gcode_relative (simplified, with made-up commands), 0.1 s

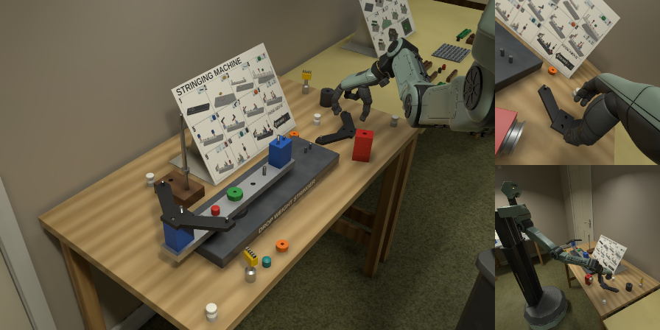R 791 -181 80, 0 0 -100, 78 63 0, 68, tips 20 13 149, 31 99 150, 8 100 150, -13 49 80. Base. Camera -418 601 895, 76 -27 -59, -33 -94 1

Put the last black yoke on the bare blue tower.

G91 G1 X0.1 Y0.0 Z-3.6 A0.0 B0.0 C0.0 S67.6
